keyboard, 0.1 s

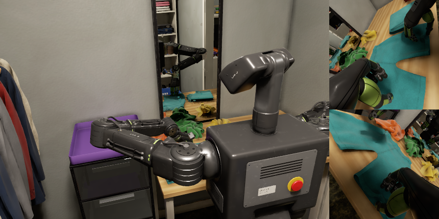R 291 754 1004, 0 100 0, -60 0 80, 32, tips 15 23 124, 21 71 126, 4 71 125, -12 71 121, -28 73 109. L 61 678 1012, 1 100 0, -60 0 -80, 37, tips 15 -21 125, 21 -73 125, 4 -73 125, -12 -74 122, -27 -75 110. Base. Camera 1580, -2 40 92, 100 6 0

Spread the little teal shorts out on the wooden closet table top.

R> d1 r10 w1 q2 z5 thumb 0 -2 0 index 0 1 0 middle 0 2 0
